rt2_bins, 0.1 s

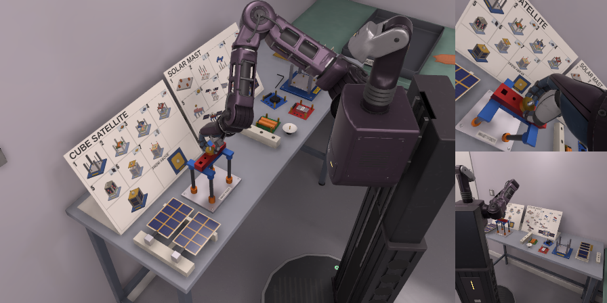R 453 -112 185, -1 0 -100, 82 -57 -1, 20, tips 8 24 104, 20 57 105, 5 57 104, -8 34 48, -18 34 44. Base. Camera 347 788 1099, 4 -70 -71, -100 -6 0

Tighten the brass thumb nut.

0 128 129 128 127 128 125 239 128 128 128 128 127 128 128 128 128 128 128 128 128 128 128 128 128 128
